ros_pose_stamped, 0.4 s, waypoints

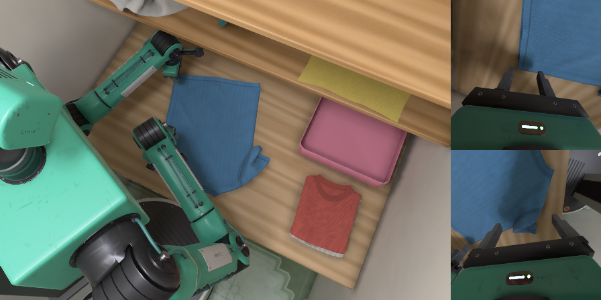R 294 98 106, 10 8 -99, -90 -41 -12, 110. L 511 327 71, 11 10 -99, -74 -65 -15, 50. Base. Camera 174 -379 1265, 22 29 -93, 77 -64 -2
right_pose: {position: {x: 0.2938, y: 0.0980, z: 0.1064}, orientation: {x: -0.841, y: 0.538, z: -0.020, w: 0.059}}
right_gripper: {position: 0.1100}
left_pose: {position: {x: 0.5111, y: 0.3267, z: 0.0707}, orientation: {x: -0.909, y: 0.410, z: -0.031, w: 0.071}}
left_gripper: {position: 0.0500}
base: {forward: 0.0000, left: 0.0000, turn_left: 0.000}

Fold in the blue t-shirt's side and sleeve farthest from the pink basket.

right_pose: {position: {x: 0.2853, y: 0.1215, z: 0.1039}, orientation: {x: -0.912, y: 0.406, z: -0.024, w: 0.060}}
left_pose: {position: {x: 0.4959, y: 0.3382, z: 0.0705}, orientation: {x: -0.910, y: 0.410, z: -0.028, w: 0.062}}
